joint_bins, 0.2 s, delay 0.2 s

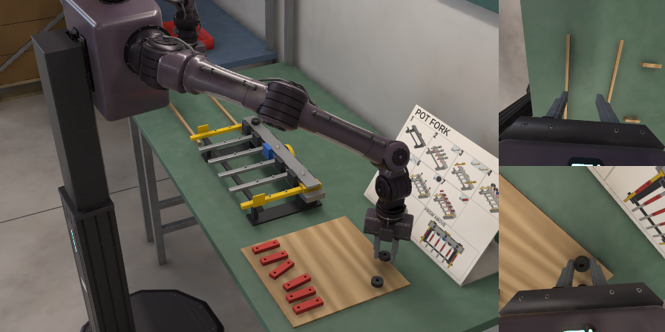R joints 78 59 -120 45 -55 22 -137, 463 -601 34, 0 0 -100, 67 -74 0, 29. L joints 111 75 -128 112 -71 -2 30, 396 368 149, 0 1 -100, 100 -9 0, 54. Torso joints 860. Base. Camera -396 -1476 1084, 40 73 -55, 87 -50 -3

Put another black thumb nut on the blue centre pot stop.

152 142 133 174 107 109 117 0 128 127 128 127 128 128 128 124 128 128 128 128
